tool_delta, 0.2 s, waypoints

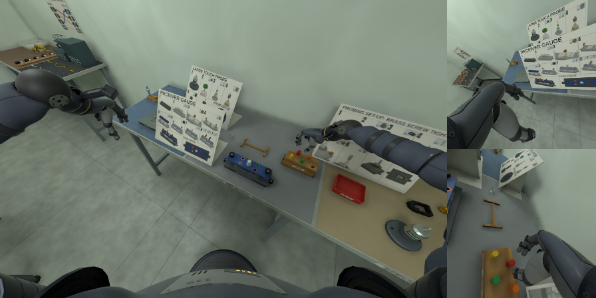R 393 558 485, 0 100 0, -39 0 92, 31, tips 15 24 124, 24 70 125, 7 70 126, -10 41 66, -22 39 60. L -360 347 391, 0 100 0, 17 0 -99, 73, tips 15 -3 125, 24 -91 126, 6 -91 126, -10 -40 66, -21 -39 59. Base. Head 0 50. Camera 680, 0 77 64, 100 0 0

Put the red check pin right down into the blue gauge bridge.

R499500517501500501499t500500500i500500500m500500500r500500500l500500499 L500500500t500500500i500499500m500499500l500500500 B500500500
